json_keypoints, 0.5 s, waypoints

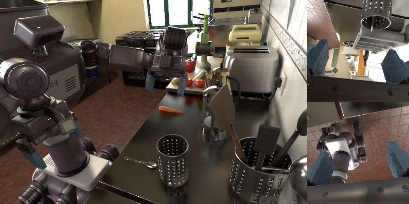R 467 -250 218, 0 0 -100, 0 -100 0, 94. L 634 29 248, 0 -67 -74, 100 0 0, 94. Camera 830 -431 493, -40 77 -49, 91 41 -10
{"right": {"points": [466.9, -250.5, 337.7, 466.7, -193.5, 217.7, 466.7, -307.5, 217.6]}, "left": {"points": [633.7, 109.0, 337.6, 690.7, 28.8, 248.4, 576.8, 28.7, 248.3]}}

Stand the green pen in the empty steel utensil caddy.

{"right": {"points": [466.8, -250.5, 338.1, 466.8, -193.5, 218.1, 466.8, -307.5, 218.1]}, "left": {"points": [630.8, 112.7, 340.5, 688.0, 32.5, 251.5, 574.1, 32.3, 251.2]}}
